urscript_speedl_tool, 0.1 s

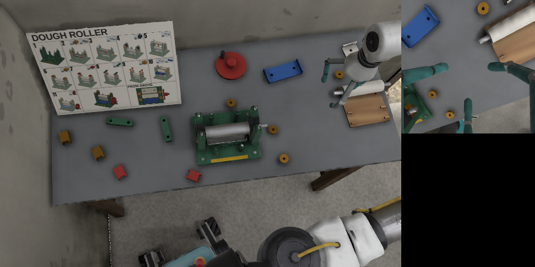R 404 1024 475, -5 100 2, 66 5 -75, 78, tips 0 -46 200, 40 23 200, -40 23 199. Base. Camera 1179, 0 95 31, 100 0 0

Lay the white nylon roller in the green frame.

speedl(in_tool([0.263, 0.044, 0.076, -0.06, 0.01, 0.98]), a=5)
rq_move(140)
set_thumb([0.000, 0.000, 0.000])
set_index([0.000, 0.000, 0.000])
set_middle([0.000, 0.000, 0.000])
set_base([0.000, 0.000, 0.00])
